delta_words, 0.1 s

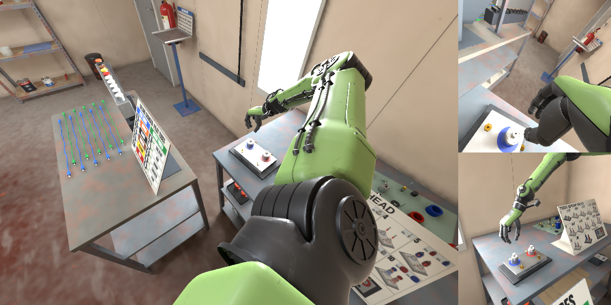R 114 585 646, -3 100 -2, -63 0 78, 24, tips 15 27 124, 24 66 125, 6 67 125, -10 40 66. Base. Head -52 50. Camera 1588, 0 77 64, 100 0 0

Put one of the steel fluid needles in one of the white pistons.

R up 23 near 3 tipright 1 open 1t500500500i500500500m500501500r500500499
